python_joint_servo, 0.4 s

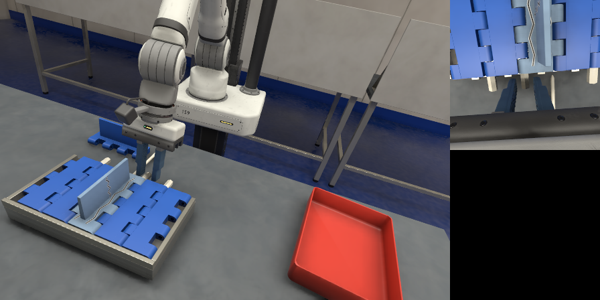R joints -4 29 109 -4 31 12, 608 33 47, 20 -2 -98, -8 -100 1, 25. Torso joints 493. Camera 1004 236 414, -83 -11 -55, -23 96 16
arm.servo_j([-0.076, 0.507, 1.894, -0.071, 0.544, 0.215])
arm.gripper.move(0.025)
torso.move(0.493)

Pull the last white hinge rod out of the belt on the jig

arm.servo_j([-0.076, 0.504, 1.901, -0.074, 0.532, 0.218])
arm.gripper.move(0.000)
